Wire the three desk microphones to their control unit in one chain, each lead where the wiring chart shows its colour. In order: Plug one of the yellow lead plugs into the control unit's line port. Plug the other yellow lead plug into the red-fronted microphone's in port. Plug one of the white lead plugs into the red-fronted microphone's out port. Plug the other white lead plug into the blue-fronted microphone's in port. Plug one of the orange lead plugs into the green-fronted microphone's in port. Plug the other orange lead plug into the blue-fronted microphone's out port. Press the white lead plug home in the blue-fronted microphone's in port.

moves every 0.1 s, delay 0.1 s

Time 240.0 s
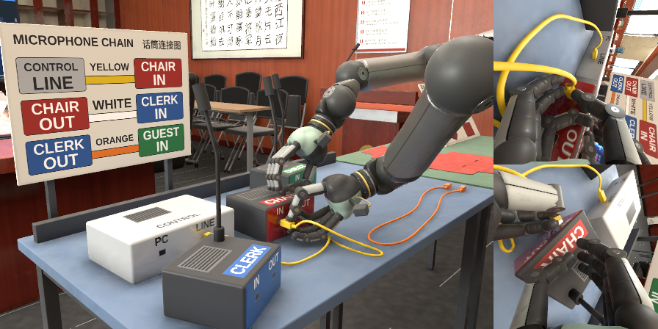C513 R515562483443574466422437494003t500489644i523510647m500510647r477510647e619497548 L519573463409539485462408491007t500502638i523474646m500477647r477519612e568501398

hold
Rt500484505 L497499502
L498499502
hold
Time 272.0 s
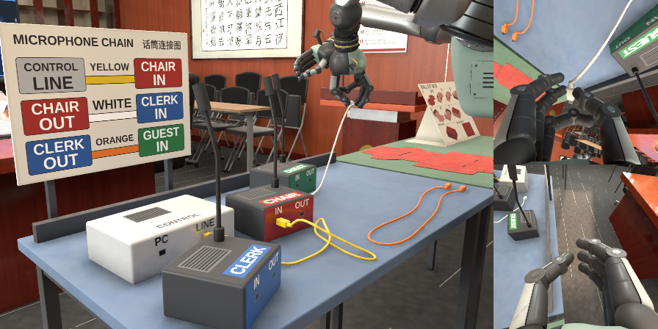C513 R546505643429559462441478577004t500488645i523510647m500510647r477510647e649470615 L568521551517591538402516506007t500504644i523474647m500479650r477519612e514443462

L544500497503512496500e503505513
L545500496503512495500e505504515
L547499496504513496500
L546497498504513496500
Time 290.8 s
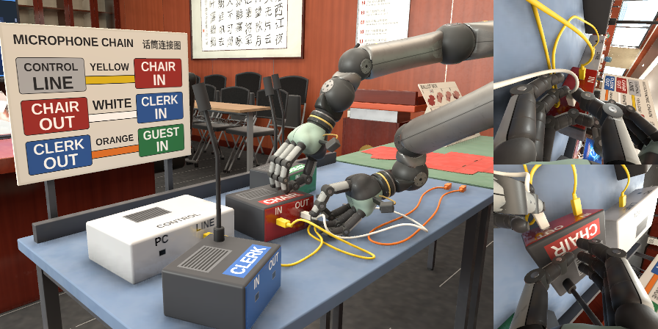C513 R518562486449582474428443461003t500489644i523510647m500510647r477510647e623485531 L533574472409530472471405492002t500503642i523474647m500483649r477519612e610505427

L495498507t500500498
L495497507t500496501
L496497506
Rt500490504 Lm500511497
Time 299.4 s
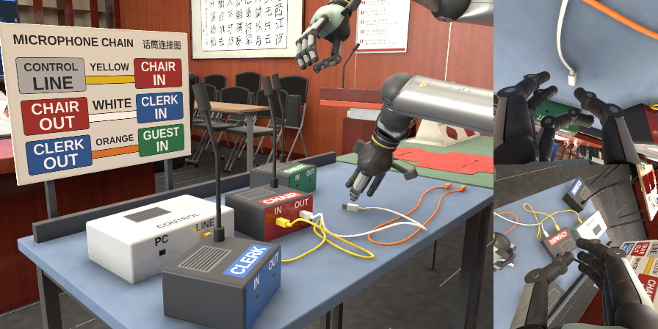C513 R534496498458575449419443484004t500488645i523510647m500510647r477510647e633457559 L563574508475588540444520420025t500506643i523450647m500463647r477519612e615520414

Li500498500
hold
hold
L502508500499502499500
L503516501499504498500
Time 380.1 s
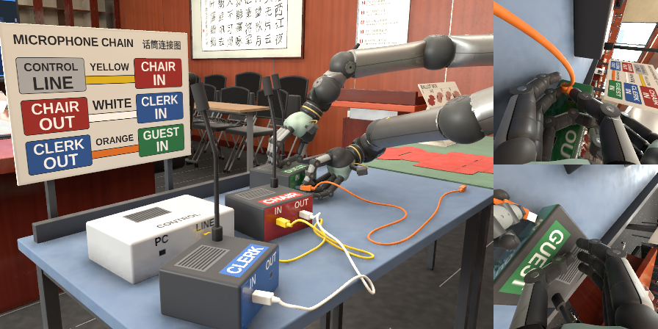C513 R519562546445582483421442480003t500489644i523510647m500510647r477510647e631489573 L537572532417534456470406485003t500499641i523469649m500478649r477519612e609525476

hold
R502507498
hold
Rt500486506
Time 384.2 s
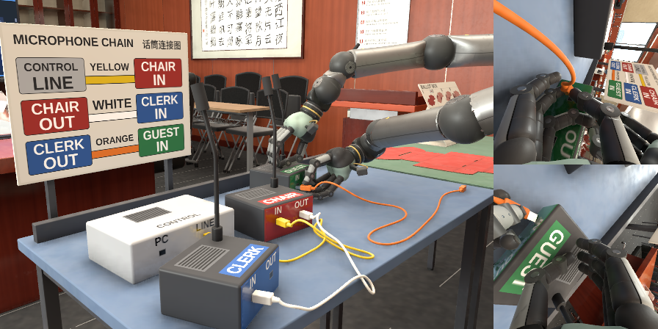C513 R519562546445582483421442480003t500490644i523510647m500510647r477510647e631489573 L537572532417534456470406485003t500499641i523469649m500478649r477519612e609525476

hold
hold
hold
hold
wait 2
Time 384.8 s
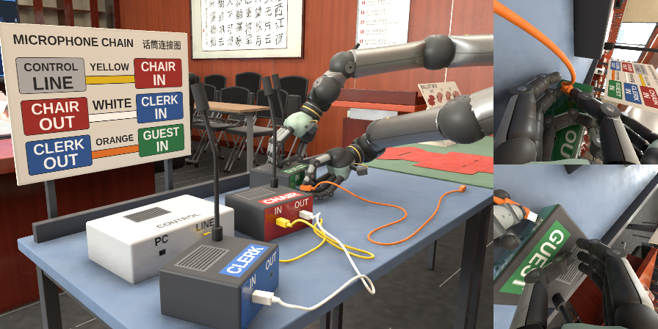C513 R519562546445582483421442480003t500490644i523510647m500510647r477510647e631489573 L537572532417534456470406485003t500499641i523469649m500478649r477519612e609525476

hold
hold
hold
hold
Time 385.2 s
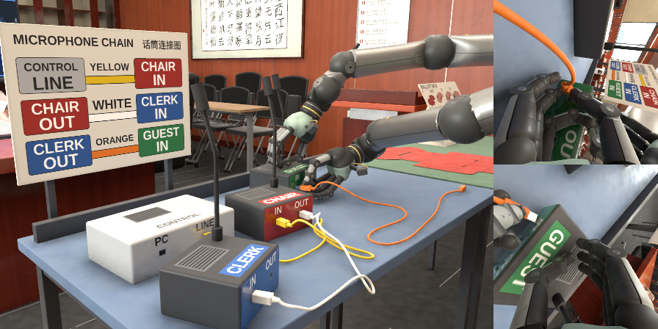C513 R519562546445582483421442480003t500490644i523510647m500510647r477510647e631489573 L537572532417534456470406485003t500499641i523469649m500478649r477519612e609525476

hold
hold
hold
hold
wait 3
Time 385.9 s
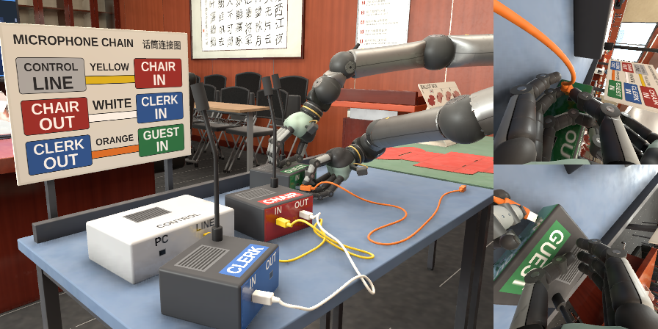C513 R519562546445582483421442480003t500490644i523510647m500510647r477510647e631489573 L537572532417534456470406485003t500499641i523469649m500478649r477519612e609525476

hold
Rt500486506
hold
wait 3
Rt500485504
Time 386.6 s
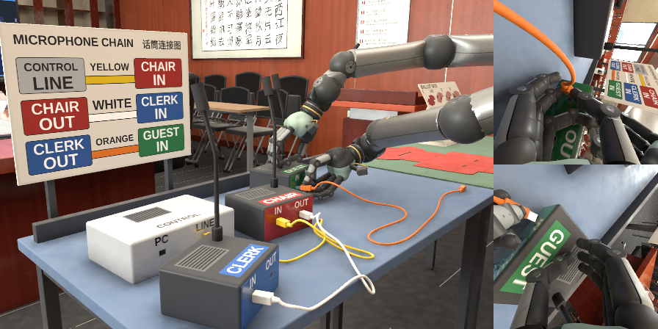C513 R519562546445582484421442480002t500490645i523510647m500510647r477510647e631489573 L537572532417534456470406485003t500499641i523469649m500478649r477519612e609525476

hold
hold
hold
hold
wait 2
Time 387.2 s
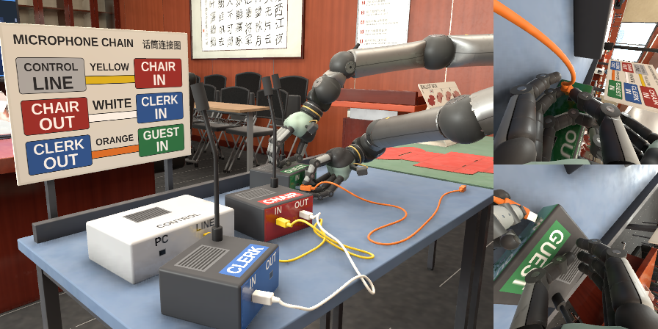C513 R519562546445582483421442480003t500490644i523510647m500510647r477510647e631489573 L537572532417534456470406485003t500499641i523469649m500478649r477519612e609525476

hold
hold
hold
Rt500486504
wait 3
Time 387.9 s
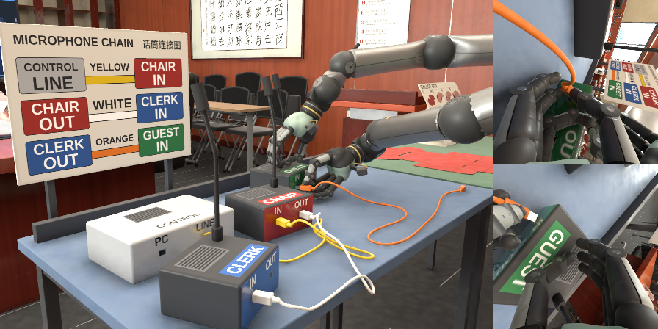C513 R519562546445582483421442480003t500490644i523510647m500510647r477510647e631489573 L537572532417534456470406485003t500499641i523469649m500478649r477519612e609525476

hold
hold
hold
hold
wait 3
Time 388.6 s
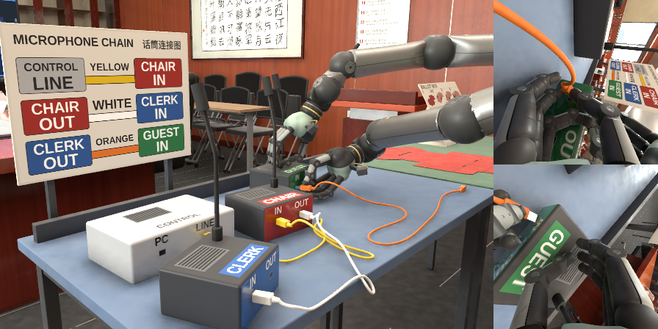C513 R519562546445582483421442480003t500490644i523510647m500510647r477510647e631489573 L537572532417534456470406485003t500499641i523469649m500478649r477519612e609525476

hold
hold
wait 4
Rt500485505
hold
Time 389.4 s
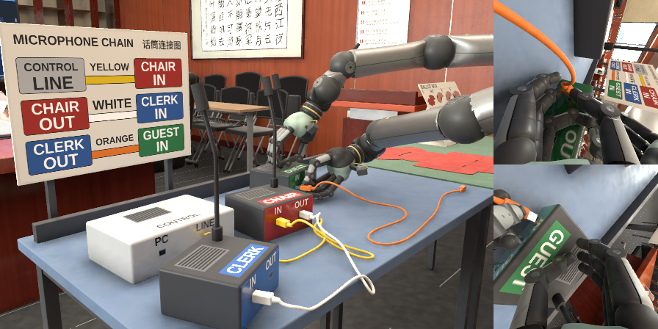C513 R519562546445582483421442480003t500490644i523510647m500510647r477510647e631489573 L537572532417534456470406485003t500499641i523469649m500478649r477519612e609525476

hold
hold
hold
hold
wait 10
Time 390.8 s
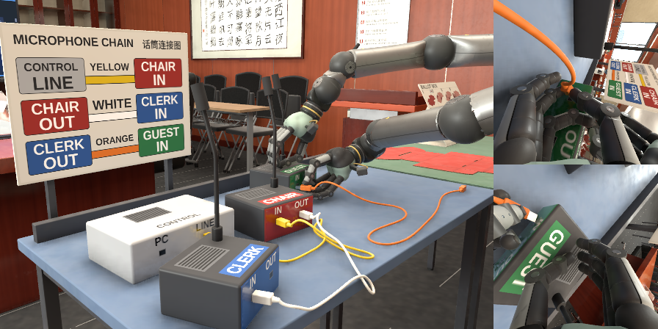C513 R519562546445582483421442480003t500490644i523510647m500510647r477510647e631489573 L537572532417534456470406485003t500499641i523469649m500478649r477519612e609525476

hold
hold
hold
hold
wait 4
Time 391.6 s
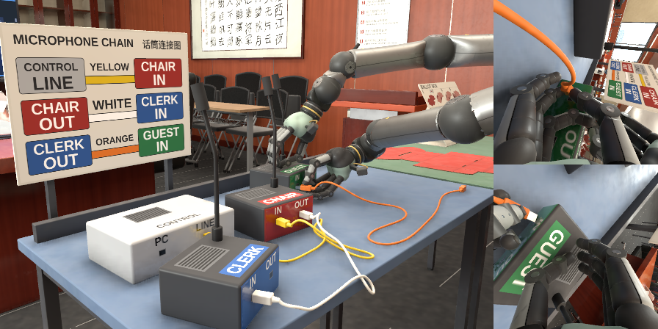C513 R519562546445582483421442480003t500490644i523510647m500510647r477510647e631489573 L537572532417534456470406485003t500499641i523469649m500478649r477519612e609525476

hold
hold
hold
hold
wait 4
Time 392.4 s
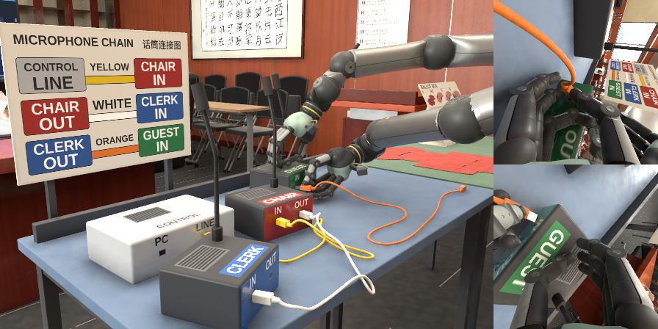C513 R519562546445582483421442480003t500490644i523510647m500510647r477510647e631489573 L537572532417534456470406485003t500499641i523469649m500478649r477519612e609525476

hold
hold
hold
hold
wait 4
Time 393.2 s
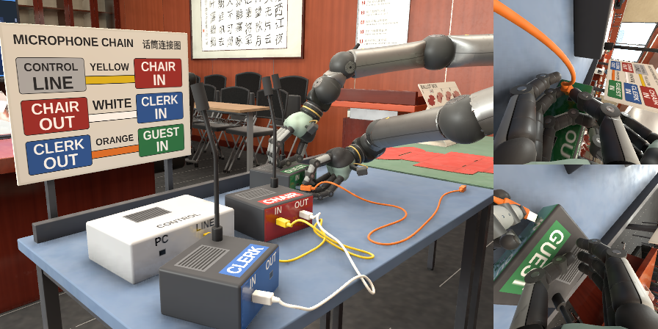C513 R519562546445582483421442480003t500490644i523510647m500510647r477510647e631489573 L537572532417534456470406485003t500499641i523469649m500478649r477519612e609525476

hold
hold
hold
hold
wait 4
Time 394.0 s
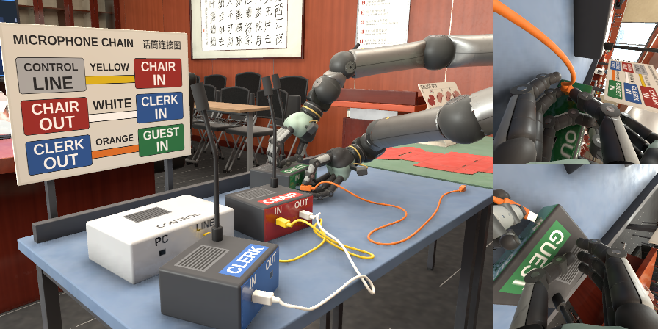C513 R519562546445582483421442480003t500490644i523510647m500510647r477510647e631489573 L537572532417534456470406485003t500499641i523469649m500478649r477519612e609525476

hold
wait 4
Rt500485506
hold
hold
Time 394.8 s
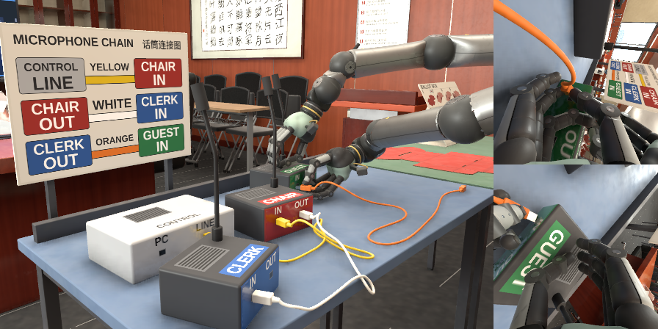C513 R519562546445582483421442480003t500489644i523510647m500510647r477510647e631489573 L537572532417534456470406485003t500499641i523469649m500478649r477519612e609525476

Rt500485505
hold
hold
hold
Rt500485504
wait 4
Rt500486504
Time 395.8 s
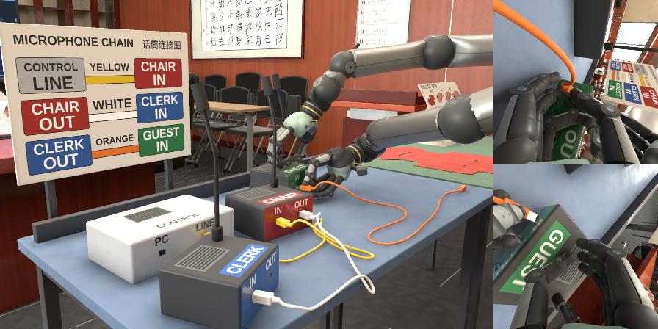C513 R519562546445582483421442480003t500489644i523510647m500510647r477510647e631489573 L537572532417534456470406485003t500499641i523469649m500478649r477519612e609525476

hold
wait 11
Rt500486505
hold
hold
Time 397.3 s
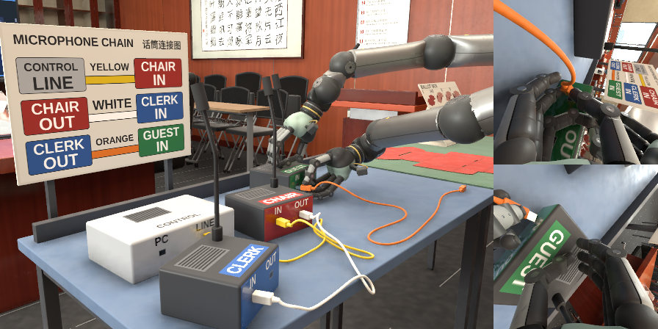C513 R519562546445582483421442480003t500490644i523510647m500510647r477510647e631489573 L537572532417534456470406485003t500499641i523469649m500478649r477519612e609525476

hold
hold
hold
hold
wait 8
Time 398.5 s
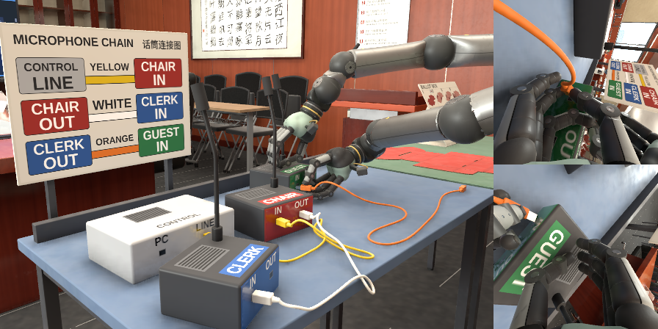C513 R519562546445582483421442480003t500490644i523510647m500510647r477510647e631489573 L537572532417534456470406485003t500499641i523469649m500478649r477519612e609525476

hold
hold
Rt500486506
hold
hold
hold
hold
Rt500485504
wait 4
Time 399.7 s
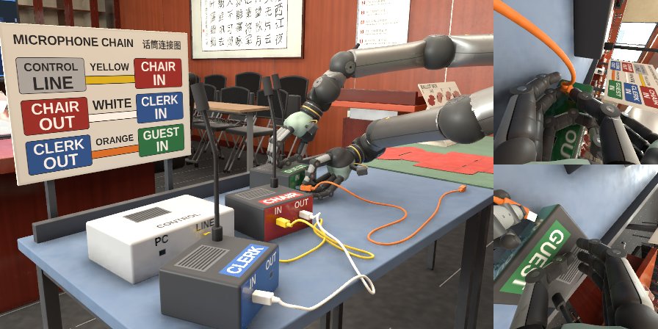C513 R519562546445582483421442480003t500490644i523510647m500510647r477510647e631489573 L537572532417534456470406485003t500499641i523469649m500478649r477519612e609525476

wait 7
Rt500486504
hold
hold
hold
hold
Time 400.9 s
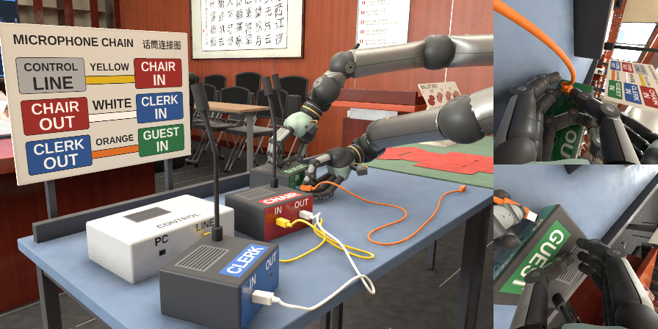C513 R519562546445582483421442480003t500490644i523510647m500510647r477510647e631489573 L537572532417534456470406485003t500499641i523469649m500478649r477519612e609525476

hold
hold
hold
hold
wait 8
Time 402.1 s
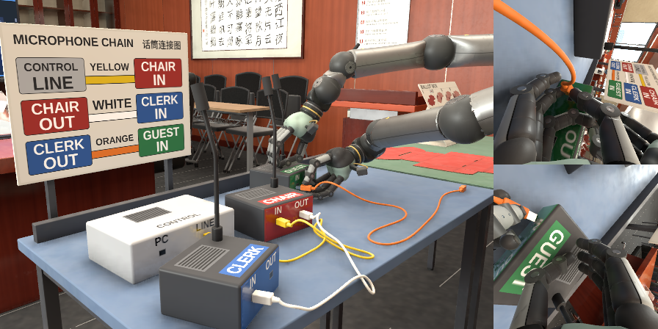C513 R519562546445582483421442480003t500490644i523510647m500510647r477510647e631489573 L537572532417534456470406485003t500499641i523469649m500478649r477519612e609525476

Rt500485505
hold
hold
hold
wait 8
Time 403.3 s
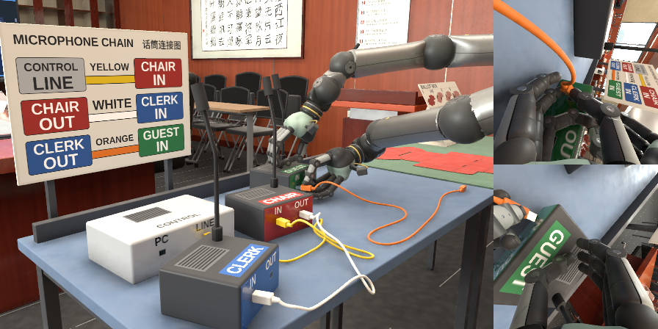C513 R519562546445582483421442480003t500490644i523510647m500510647r477510647e631489573 L537572532417534456470406485003t500499641i523469649m500478649r477519612e609525476

hold
hold
hold
hold
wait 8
